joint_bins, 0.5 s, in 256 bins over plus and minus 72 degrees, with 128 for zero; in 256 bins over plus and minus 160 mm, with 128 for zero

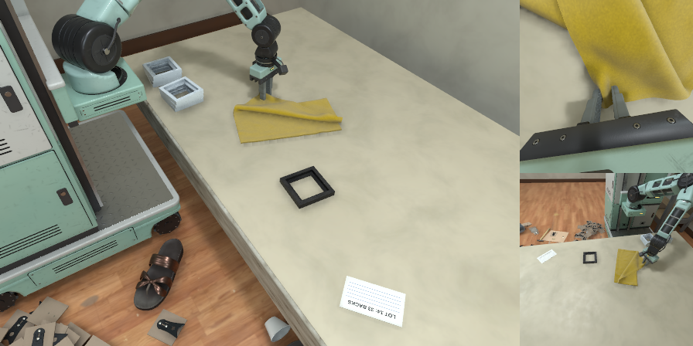R joints -25 60 -41 104 -119 -41 19, 714 -163 15, 0 0 -100, -95 -32 0, 20. Torso joints 224. Camera 101 -1101 781, 37 59 -72, 85 -53 0

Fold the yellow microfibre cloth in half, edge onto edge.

128 126 129 132 130 130 125 23 128
